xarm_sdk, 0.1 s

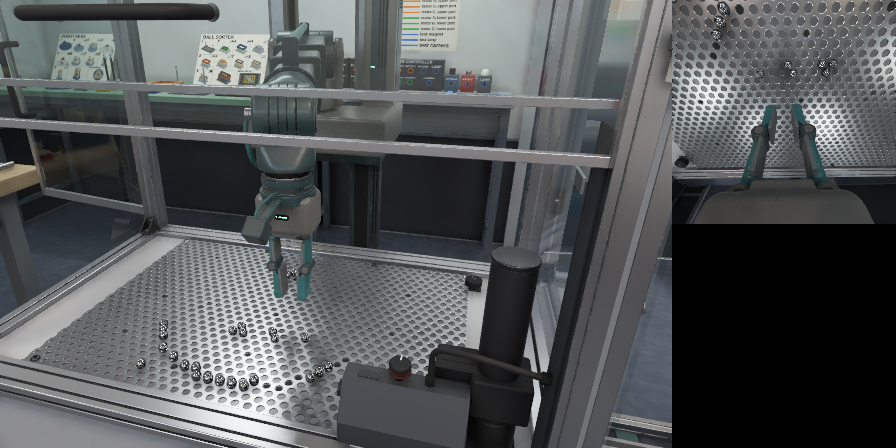R 704 199 56, 0 0 -100, 2 -100 0, 19. Camera 1221 408 382, -88 -25 -39, -27 96 0
arm.set_servo_cartesian([704.2, 199.3, 55.6, 179.8, 0.0, 1.2])
arm.set_gripper_position(168)

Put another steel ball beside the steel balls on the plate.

arm.set_servo_cartesian([761.8, 229.2, 58.0, 179.9, -0.1, 2.1])
